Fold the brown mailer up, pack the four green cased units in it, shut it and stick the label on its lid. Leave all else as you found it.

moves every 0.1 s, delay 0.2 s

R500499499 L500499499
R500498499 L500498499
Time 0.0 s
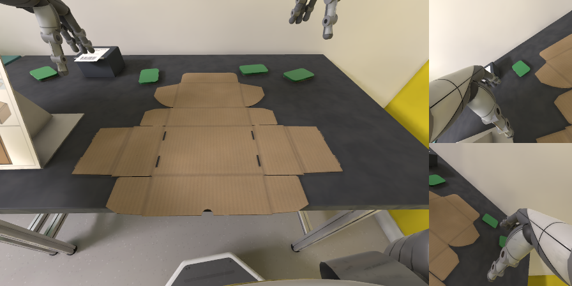C549 R551530359500600500485500599104t509490633i525612635m507613635r489613631e625520303 L419544349500600500516500401104t509510633i525388635m506387635r489387631e358531274

R500495499e499496501 L500495499e501497501
R500490499e499492501 L500490499e500492501
R500485498e500487502 L500486498e500487501
R500482498e500483502 L500482498e500484501
R500479499e499479501 L500478499e500480501
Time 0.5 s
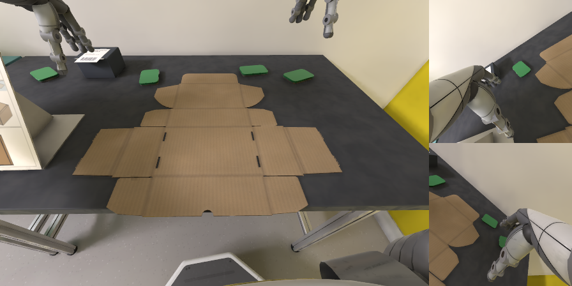C549 R551530359500600500485500599104t509490633i525612635m507613635r489613631e625520303 L419544349500600500516500401104t509510633i525388635m506387635r489387631e358531274

R500475499e498478502 L500475499e501478502
R500471499e497477503 L500471499e502476502
R500474499e498478503 L500474499e502478502
R500477499e499479502 L500478499e501480502
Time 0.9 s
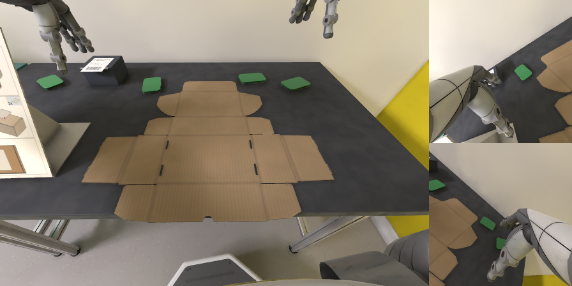C549 R551530359500600500485500599104t509490633i525612635m507613635r489613631e625520303 L419543349500600500516500401104t509510633i525388635m506387635r489387631e358531274

R500477499e499479502 L500478499e500480502
R500477499e499478501 L500477499e501479501
R499479498e499480501 L500478499e501480501
R500482498e499482502 L500482498e500483501
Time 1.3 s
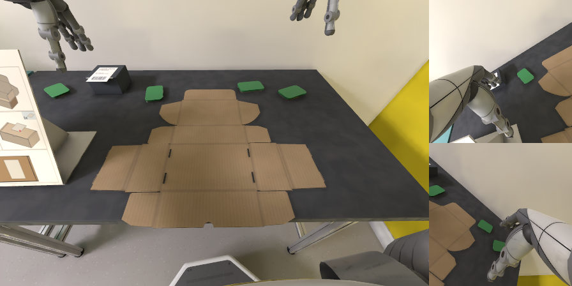C549 R551528359500600500485500599104t509490633i525612635m507613635r489613631e625520303 L419543349500600500516500401104t509510633i525388635m506387635r489387631e358530274

R500480499e499481502 L500480499e500481501
R500479499e499480502 L500479499e500481501
R500477499e499479502 L500477499e501480502
R500476499e499478502 L500476498e501479502
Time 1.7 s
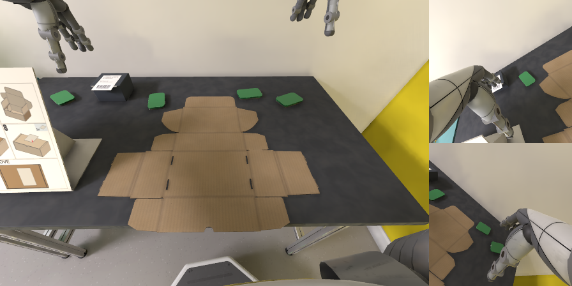C549 R551529359500600500485500599104t509490633i525612635m507613635r489613631e625520303 L419543349500600500516500401104t509510633i525388635m506387635r489387631e358530274

R500476499e499478502 L500476498e501478501
R500477498e499479501 L500478499e500479501
R500479498e499480501 L500479499e500481501
R500480499e499481502 L499480499e500482502
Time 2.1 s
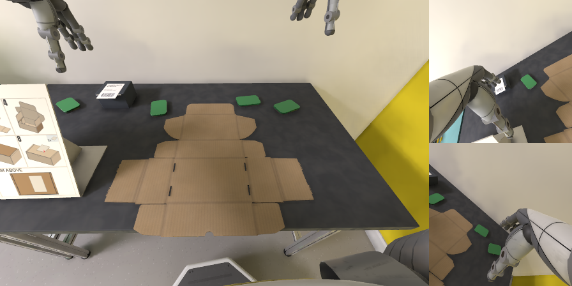C549 R551528359500600500485500599104t509490633i525612635m507613635r489613631e625520303 L419542349500600500516500401104t509510633i525388635m506387635r489387631e358530274

R500478499e499479502 L500478499e501480502
R499477499e499478502 L500477499e501479502
R500477498e499479502 L500477498e501479501
R500478498e499480502 L500478498e500480501
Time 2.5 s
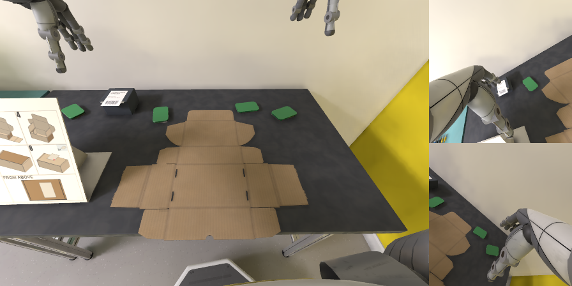C549 R551529359500600500485500599104t509490633i525612635m507613635r489613631e625520303 L419543349500600500516500401104t509510633i525388635m506387635r489387631e358530274

R500478499e499479502 L500478499e501480501
R500478499e499479502 L500478499e501480502
R500477499e499479502 L500477499e501479502
R500477498e499479502 L500477498e501479501
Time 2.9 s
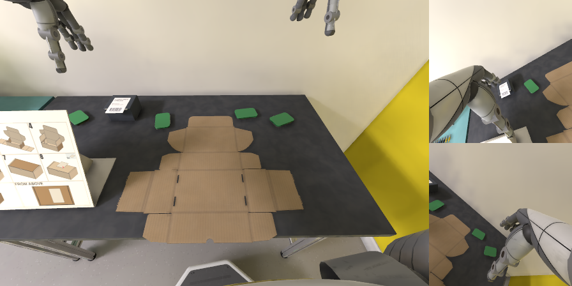C549 R551529359500600500485500599104t509490633i525612635m507613635r489613631e625520303 L419543349500600500516500401104t509510633i525388635m506387635r489387631e358530274

R500478498e499479502 L500478498e500480501
R500481498e500480501 L500481498e500481501
R500485499e501482501 L500485499e499484501
R500489499e500488501 L500490499e500489501
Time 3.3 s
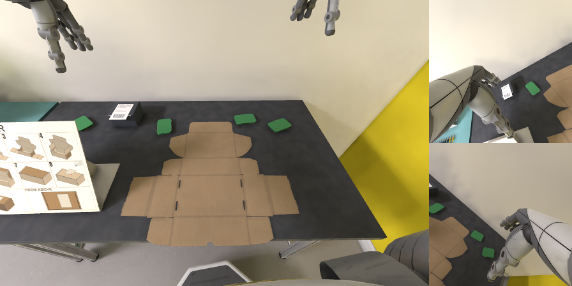C549 R551529359500600500485500599104t509490633i525612635m507613635r489613631e625520303 L419543349500600500516500401104t509510633i525388635m506387635r489387631e358530274

Re499494501 L500494499
hold
hold
hold
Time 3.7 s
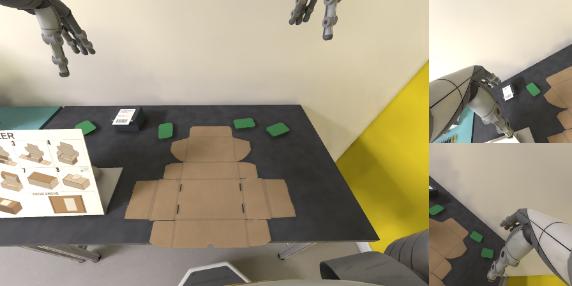C549 R551531359500600500485500599104t509490633i525612635m507613635r489613631e625520303 L419545349500600500516500401104t509510633i525388635m506387635r489387631e358531274

hold
B494498498
B482496494
B470493490
B459490486
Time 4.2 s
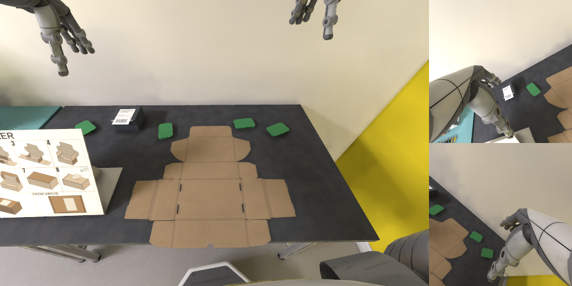C549 R551531359500600499485501599104t509490633i525612635m507613635r489613631e627520299 L419545348500600499516499401104t509510633i525388635m506387635r489387631e359531271

L503495493 B449488482
R502498497 B441487480
B438486479
B437485478
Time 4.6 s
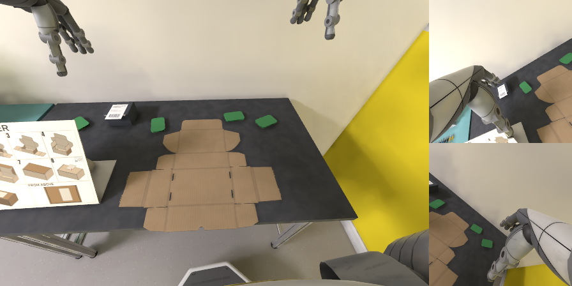C549 R552530358500600500485500599104t509490633i525612635m507613635r489613631e628520297 L419544348500600500516500401104t509510633i525388635m506387635r489387631e360531270

B438486478
B441487480
B448488482
B457490485
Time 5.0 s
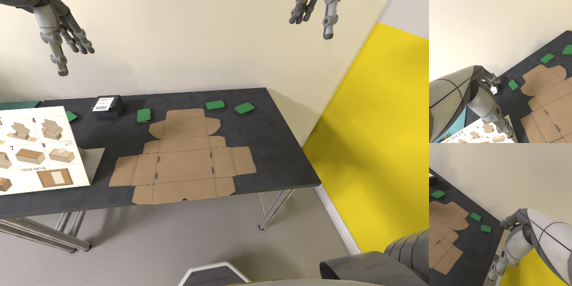C549 R551530359500600500485500599104t509490633i525612635m507613635r489613631e625520303 L419544349500600500516500401104t509510633i525388635m506387635r489387631e358531274

B468493489
B480495494
hold
hold
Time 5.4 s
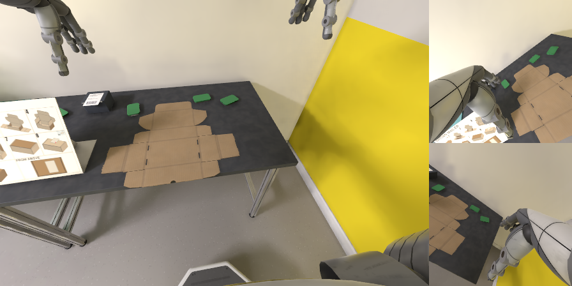C548 R551530360500600500485500599104t509490633i525612635m507613635r489613631e624520304 L418544349500600500516500401104t509510633i525388635m506387635r489387631e357531275

hold
hold
hold
hold
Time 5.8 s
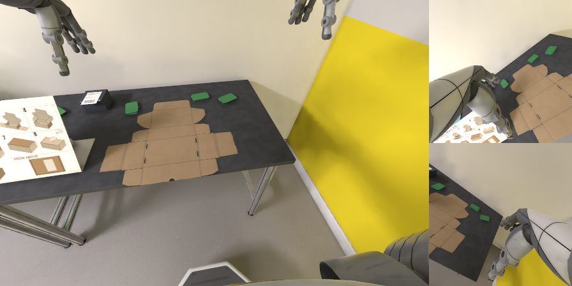C549 R551531360500600499485501599104t509490633i525612635m507613635r489613631e625520302 L419545349500600499516499401104t509510633i525388635m506387635r489387631e358531273

hold
hold
hold
Lt501494502i500496498m500498500
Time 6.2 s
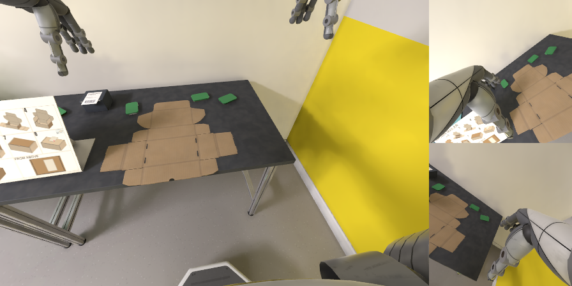C549 R551530359500600500485500599104t509490633i525612635m507613635r489613631e625520303 L419544349500600500516500401104t509510633i525388635m506387635r489387631e358531274

R500498497 Lt505469505i501488495m500487498r499495499
L500498497t511431499i502472484m499471493r497481493
Lt518405477i503466477m499459483r495473488
Lt517416463i503472476m498466482r494466479
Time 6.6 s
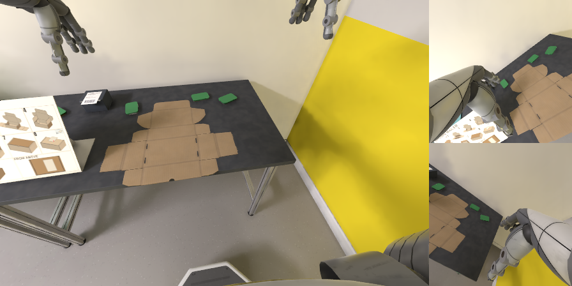C549 R551530359500600500485500599104t509490633i525612635m507613635r489613631e625520302 L419544349500600500516500401102t510501635i525383633m507384635r489386631e358531273

Lm499478483r496479485
Li501493492m499489489r497488490
Lt501495495i501496495r499495494
Lt500499499m500498498r499496495
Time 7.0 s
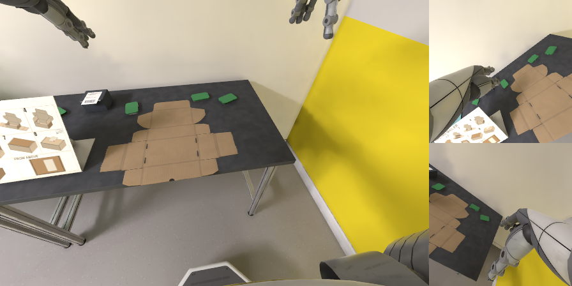C549 R551530359500600500485500599104t509490633i525612635m507613635r489613631e625520303 L419544349500600500516500401041t529402608i528349610m505340616r482349612e358531273

Rt501506502i500504498m500501500 Lt500499499r500500499
Rt505531505i501513495m500513498r499505499 Lr500501500
Rt511569499i502528484m499530493r497519493 Lr500497495
Rt518595477i503534477m498541483r495527488
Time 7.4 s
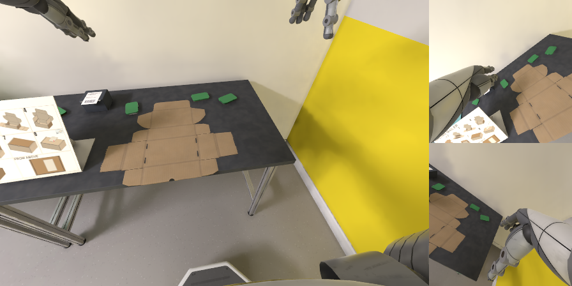C549 R551530359500600500485500599104t509491633i525613635m507613635r489613631e625520303 L419544349500600500516500401038t530396602i529348609m505335610r481347610e358531273

Rt517584463i503529476m498534482r494534479
Rm499522483r496521485
Ri501506493m500511489r498512490
Rt501505495m500505494r499505494
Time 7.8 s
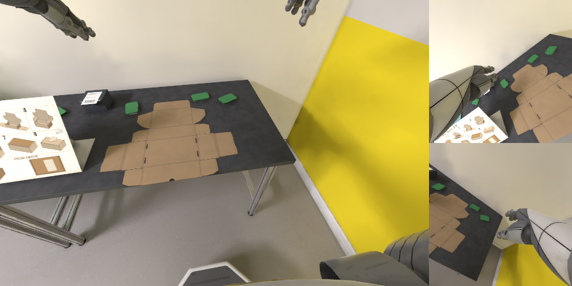C549 R551530359500600500485500599052t525583620i528649612m505655621r484642619e625520302 L419544349500600500516500401038t530395601i529348609m505335610r482347610e358531273

Rt500501499r499504495
Rt500501499i500500499r499500499 L500500500
Rr500499500 L500504504501499500500e500501501
Rr500504495 L499511510502499499500e500501500
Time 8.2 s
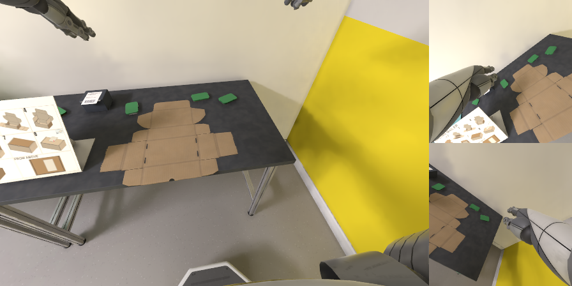C549 R551530359500600500485500599040t530603602i529655605m505665610r482654609e625520303 L419544349500600500516500401038t530395601i529348609m505335610r482347610e358531273

L497519517503499499500e499502499
L495528523504498499500e499502499
L492536526505498500500e498504498
Rr500499500 L490544527506500500500e497504496
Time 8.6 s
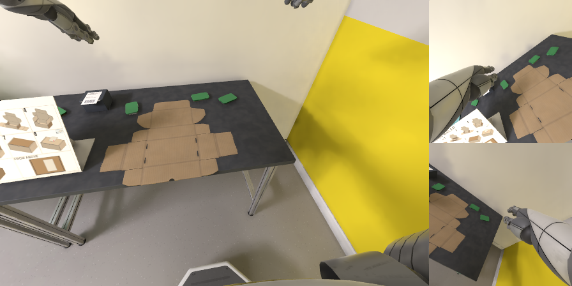C549 R551530359500600500485500599039t530605601i529654604m505665610r482653610e625520303 L418549353501600502517502401038t530395601i529348609m505335610r482347610e358531273

L487552527506501500500e496505495
Rr499503496 L483558523506503501500e495504493
L481564515505505501500e494505491
Rr499506493 L481569506504507501500e494506491
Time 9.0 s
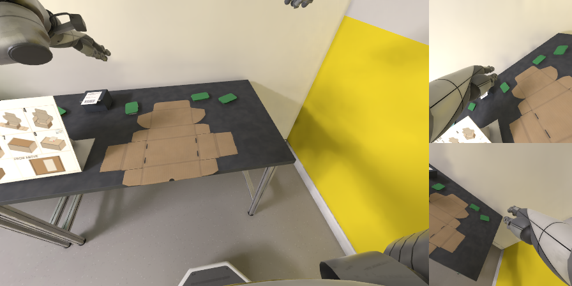C549 R551530359500600500485500599039t531605601i529655604m505665610r482651612e625520302 L414567365500600508517508402038t530395601i529348609m505335610r482347610e357532271

L480572496502508501500e494507491
L479571486500510501500e494506490
Rr500499500 L480569476498511501500e494505489
Rr500503496 L481564468496512501500e494504488
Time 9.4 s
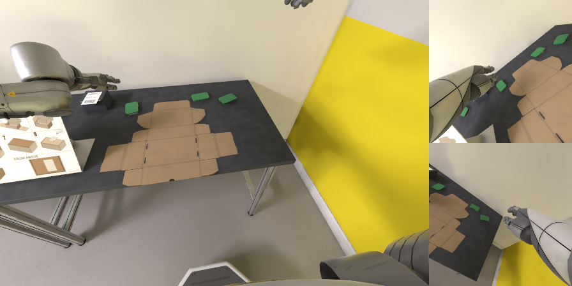C549 R551530359500600500485500599039t530605601i529655604m505665610r481653609e625520302 L406595370499599512508512401038t530395601i529348609m505335610r482347610e354534267

L484558464494512500500e495504490
L486549463494510499500e496502491
L489539466494508499500e497501493
L493528472495506499500e499501497
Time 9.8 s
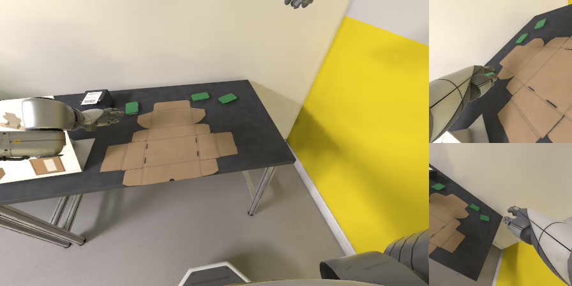C549 R551530359500600500485500599039t531605601i529655604m505665610r481653610e625520302 L398625356499600506489506401038t530395601i529348609m505335610r482347610e351535261

L496516482496504499500
L499506492
L500501497
hold
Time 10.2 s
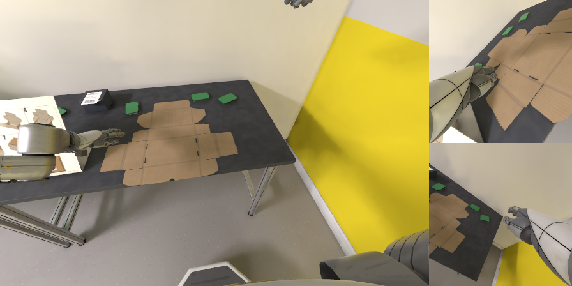C549 R551530359500600500485500599039t530605601i529655604m505665610r481653610e625520303 L395635347500600501481501402038t530395601i529348609m505335610r482347610e351535259

hold
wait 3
L501498499
hold
hold
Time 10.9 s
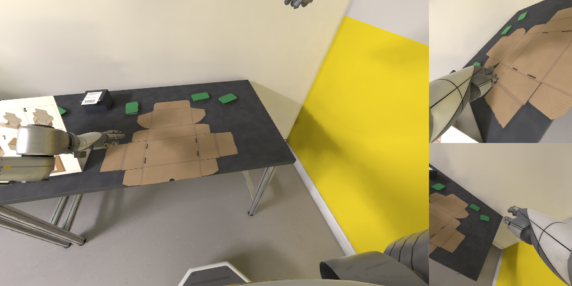C549 R551530359500600500485500599039t530605601i529655604m505665610r481653610e625520303 L395636346500600500481500402038t530395601i529348609m505335610r482347610e351535259

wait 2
R498501499500500501500
R494503499499501503500
R489506498497502506500e497501504
R483508498496504509500e498502504
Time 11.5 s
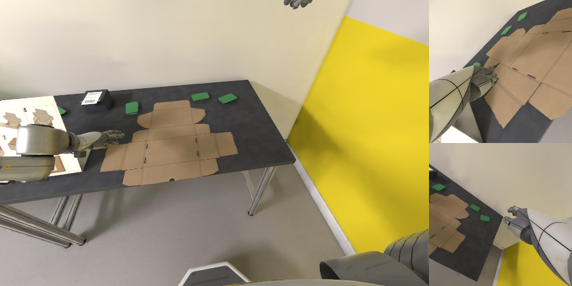C549 R551530359499600499485500599039t530605601i529655604m505665610r481653609e625520303 L395635346500600500481500402038t530395601i529348609m505335610r482347610e351535259

R478511498495505512500e497502505
R473513497493506515500e496503506
R469515495490508518500e496505507
R465516494487510520500e495505508
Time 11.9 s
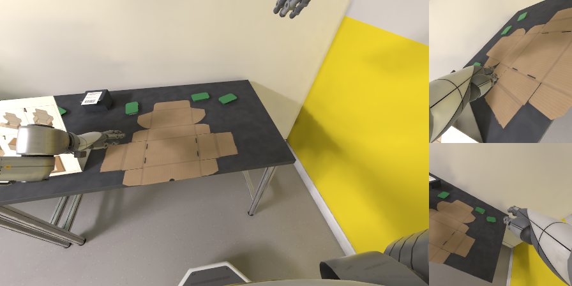C549 R540535358482598492492507599039t530605601i529655604m505665610r481653609e624521305 L395635346500600500481500402038t530395601i529348609m505335610r482347610e351535259

R462518493484513523500e494506509
R460517492481515524500e495507509
R459517491478518525500e495507509
R458517491474521526500e494506509
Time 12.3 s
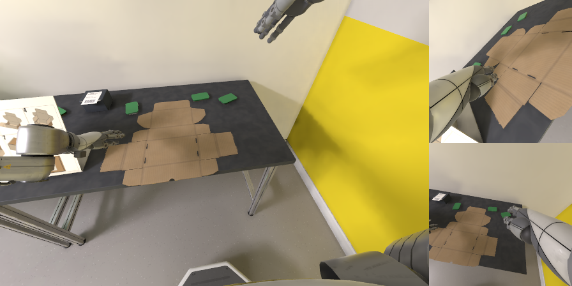C549 R525541356454587479502525597039t530605601i529655604m505665610r481653609e623522307 L395635346500600500481500402038t530395601i529348609m505335610r482347610e351535259

R459516492469524527500e493508510
R460515493465526526500e493509511
R463516496461529525500e492509511
R467517500457532524500e493510510
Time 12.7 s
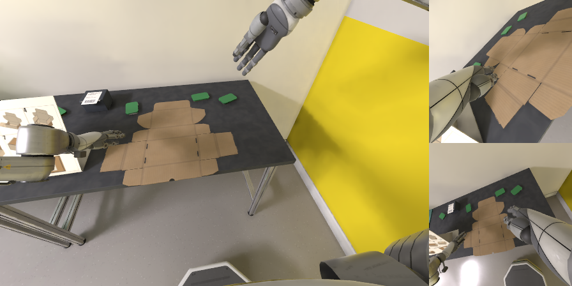C549 R506547352420552471514564575039t530605601i529655604m505665610r481653609e620524311 L395635346500600500481500402038t530395601i529348609m505335610r482347610e351535259

R471520503453535522500e492511511
R476523508450537520500e492511511
R481527511448538518500e493511510
R485531514445539517500e492511510
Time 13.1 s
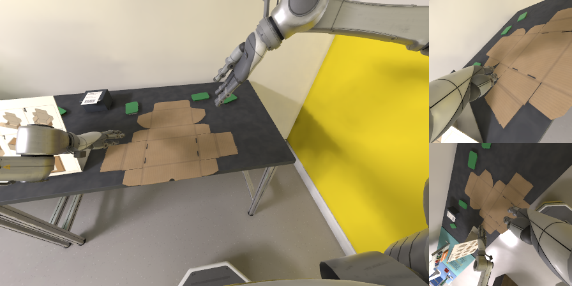C549 R490555355400506502506600504039t530605601i529655604m505665610r481653609e616529316 L395635346500600500481500402038t530395601i529348609m505335610r482347610e351535259

R486530514444540517500r500499500e489509511
R487529514443541516500r500503496e487508512
R491529514444541515500e488507511
R495534513444541515500e489507510
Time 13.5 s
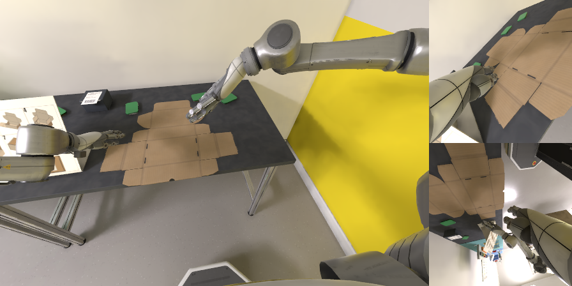C549 R484566363413504549471577443039t530605601i529655604m505665610r482651611e613531319 L395635346500600500481500402038t530395601i529348609m505335610r482347610e351535259

R500539512445542514500e488507510
R505544510448541512500
R508546507451541510500
R513548504454541509500e489504508
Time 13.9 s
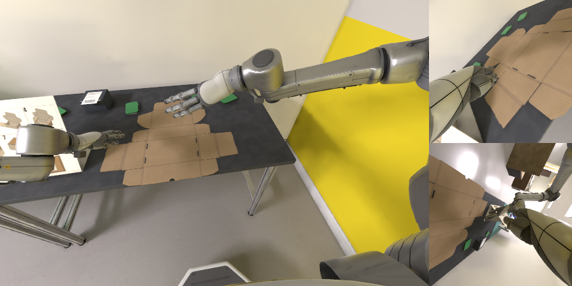C549 R484582370449544574422512439039t530605601i529655604m505665610r482653610e609533323 L395635346500600500481500402038t530395601i529348609m505335610r482347610e351535259

R516548501458542508500e488504508
R518546499462541507500e490504507
R520545497467539505500e490504507
R522542496472537504500e491503506
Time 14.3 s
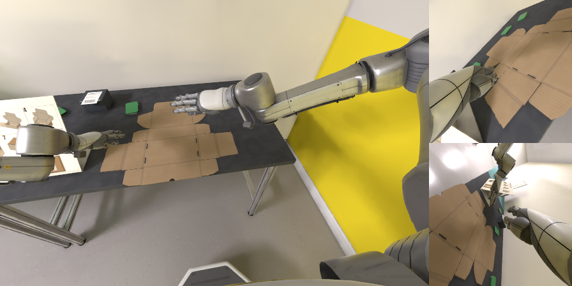C549 R490605371481583552403477500039t530605601i529655604m505665610r482653610e604535326 L396635346500600500481500402038t530395601i529348609m505335610r482347610e351535259

R523538495476535503500e490502506
R523533494480532501500e492501505
R522528493483528500500e490501505
R520524493487524500500e493501504
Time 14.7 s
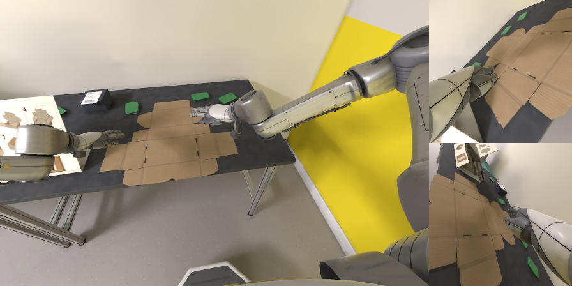C549 R501624368496598518423485562039t530605601i529655604m505665610r482653610e600537329 L395635346500600500481500402038t530395601i529348609m505335610r482347610e351535259

R517519494491520499500e493500504
R515516495493516499500e494501503
R511511496495512499500e494500503
R507506497497507499500
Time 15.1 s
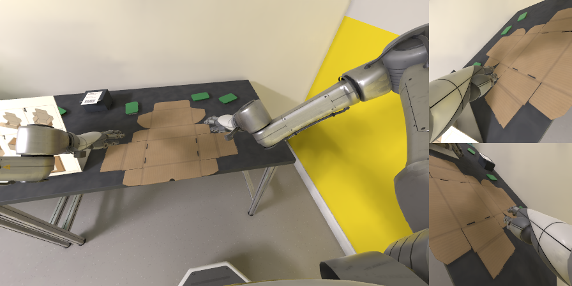C549 R508633365499600504443496582039t530605601i529655604m505665610r482653610e599537330 L396635346500600500481500402038t530395601i529348609m505335610r482347610e351535259

R504502498499503499500
hold
hold
hold
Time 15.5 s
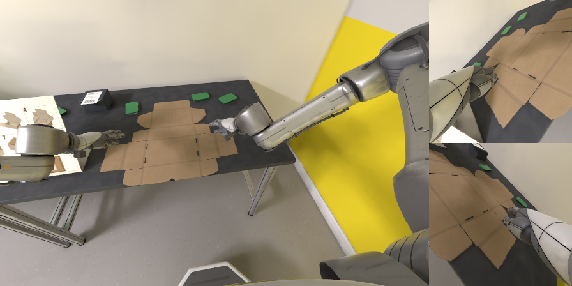C549 R510635364500600500451500587039t530605601i529655604m505665610r482653610e598538330 L395635346500600500481500402038t530395601i529348609m505335610r482347610e351535259

hold
hold
R501498498
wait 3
R498511510494499497500 L498511509494501502500
R496522521489498494500 L496522520488501503500
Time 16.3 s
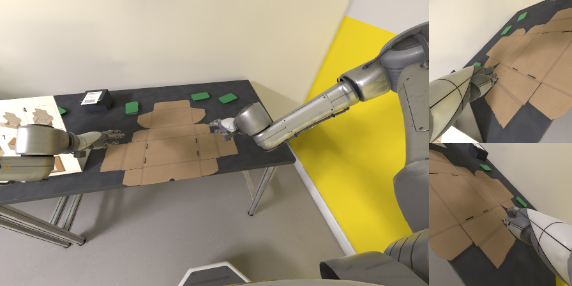C549 R510635364500600500451500587039t530605601i529655604m505665610r482653610e598537330 L396635346500600500481500402038t530395601i529348609m505335610r482347610e351535259

R495524525489497494500 L495524524487501503500e527492551
R496521521491497495500 L496521520489501503500e525499543
R497516512494498496500 L498516510494501503500e516503527
R499512505 L500511503498501502500e508509515
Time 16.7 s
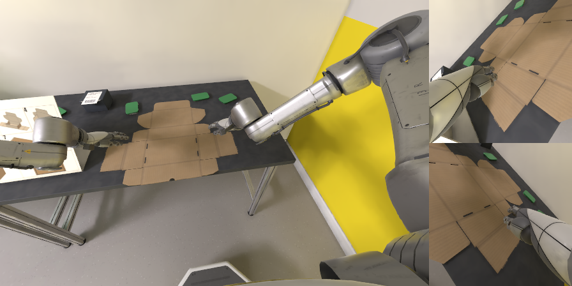C549 R509644371508599486449516584039t530605601i529655604m505665610r482653610e583535335 L393644352498599484480484403038t530395601i529348609m505335610r482347610e360532277

R500510500 L500510499e502513507
R501511499 L501511499e500517505
R501511500500500500500 L501511500e499516503
R501511500 L501510499e499514502
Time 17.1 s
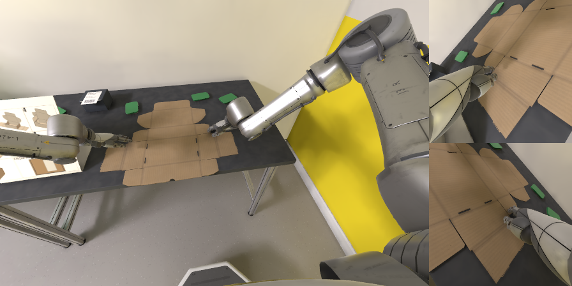C549 R508649374511598482449521583039t530605601i529655604m505665610r482653610e580536337 L393649354496598480479480404038t530395601i529348609m505335610r482347610e362535280

R501507499m500499501 L500506499i500497496e500509502
R501506499m500499502 L501505499i500497496e503504505
Rr499504495 L501504500498500500500i500497495e504501506
Rr499504494 Li500497495
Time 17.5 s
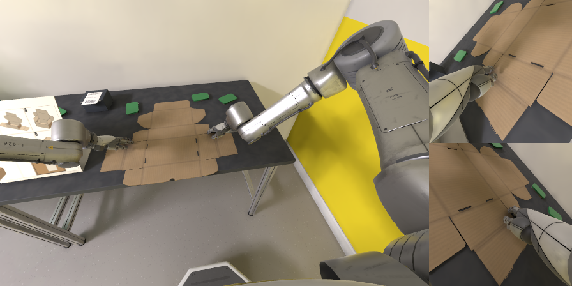C548 R508652375510598484448519584040t530605601i529655604m504667608r482653609e580541338 L393652355495598482479481404039t530395601i529348608m505333609r482347610e360541280

Rm501498503r499500499 Li500497494
Rr500499500 Lm500502502
Rm500498502r500499500 Li501498495
Rm500497503r500505494 Li500499500
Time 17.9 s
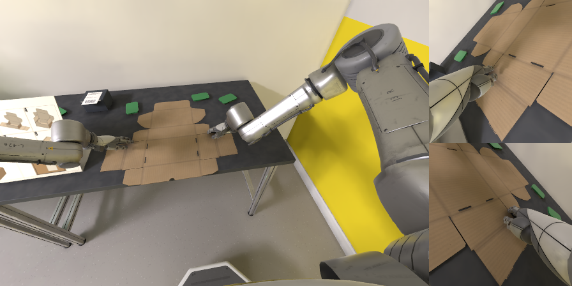C548 R508652375509598485448518584040t530605601i529655604m505667609r481654609e581541338 L393652356496598483479482404040t530395601i529346606m505334609r482347610e359541279

R500502497495500500500m500498502r500506492 L502500497496499499500i500500502m500502503
R499499495493501501500 L504498496495499497500m500503504
R499497493493501502500r500500499 L505497495495499496500m500503504
R499497491494500502500m501497503 L505496493496500496500e504491504
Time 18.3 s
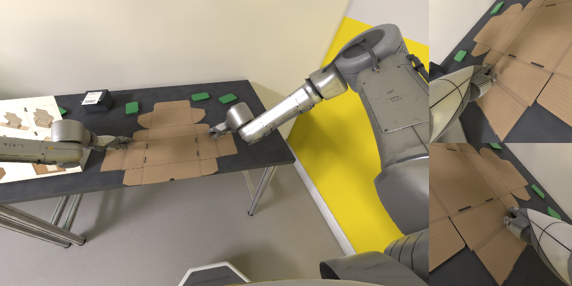C549 R508652375508598484448518584039t530605601i529655604m504666609r481654609e581541338 L393652355497598482479482404041t530395601i529344603m505333609r482347609e359541279

R504497486495499500500r500499500 L506497486496501498500e499497498
R510498481496498499500m503496504r499504494 L508498481497502499500m502503504
R516499476497497499500r499505493 L512498477498503500500
R521500475498496499500m501497504r499506492e515494494 L516499475497504501500
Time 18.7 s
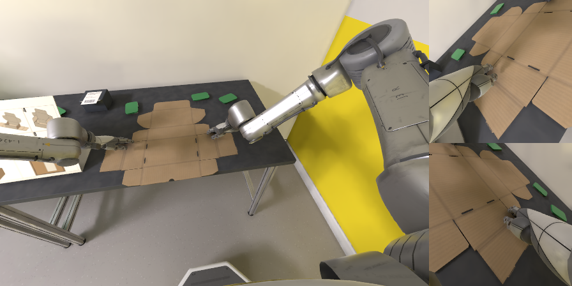C549 R507651371505598479448521583039t530605601i529655604m504666609r481652611e582539336 L395651352502598478479479405040t530395601i529345604m504334609r482347609e359539277

R525500477498496499500m501497504r500504495 L519499476497504501500m502503504
R526500479497497499500m500497504r500499500 L521499478498504500500m503504504
R528500481497497499500e522499490 L523500481498503500500m503505505
R529500483498497499500r500499501e525501488 L525500482498503500500m504505505
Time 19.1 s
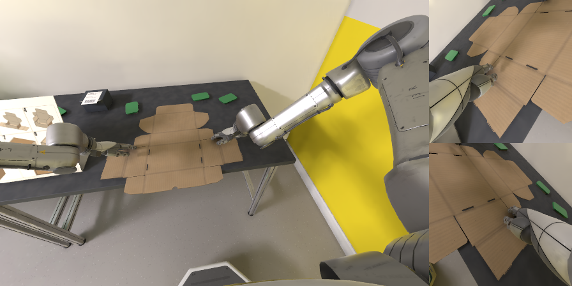C549 R515650363507597478445523580039t530605601i529655604m506666610r481655608e590537333 L400650343500597476475477406040t530395601i529345604m503333610r482347609e357539273

R531500484498497499500r500505494e522498488 L527500483497504500500m504502502
R530500484497497498500m499497503r499506492e523498487 L526500483497504500500
R530500484m499497503e522502486 L526500484497503500500
R529501485498498499500m499497503r499504495 L525501484498503500500
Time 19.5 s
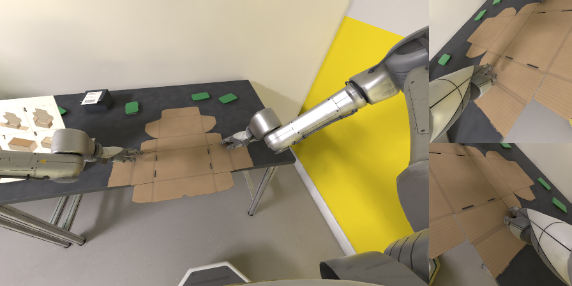C549 R527650356509597477441524577039t530605601i529655604m506666610r482651611e602537328 L409650336499597475471476407039t530395601i529345604m504335611r482347609e356541272

R524500486498498499500r500499500 L521501486498503501500m503502502
R518500489498498499500m499496504 L516500488498503501500
R510501493m499496504r500499500e504499497 L509500493
R504501496r500506493e500502500 L504501497
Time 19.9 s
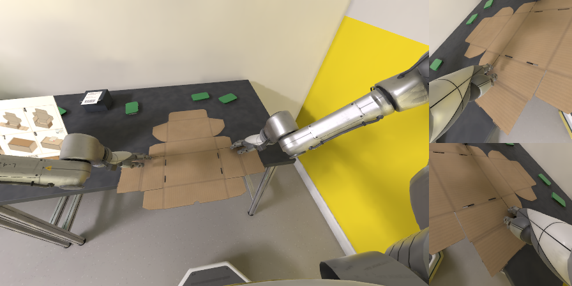C549 R538649351510596476439526575039t530605601i529655604m505666609r481653609e612537321 L419649330497596474468474409040t530395601i529345604m505334610r482347609e356543274

hold
Rm499496505r500506492
R502499500 L502499499
R508490504r500499500e500491498 L504489498
